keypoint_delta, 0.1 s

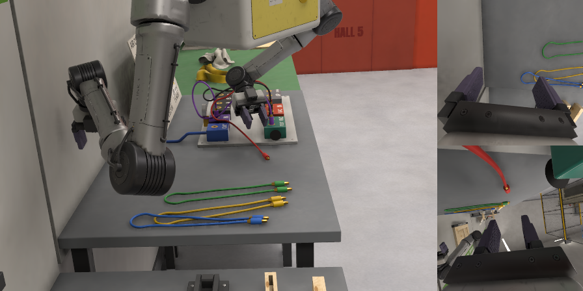R 81 566 1698, 25 54 -80, 96 0 29, 42. L -313 476 1343, 2 97 24, 99 1 -14, 94. Base. Camera 665, -2 35 94, 100 6 0

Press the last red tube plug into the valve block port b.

R500530500500502500500502500 L500500500 B500500500
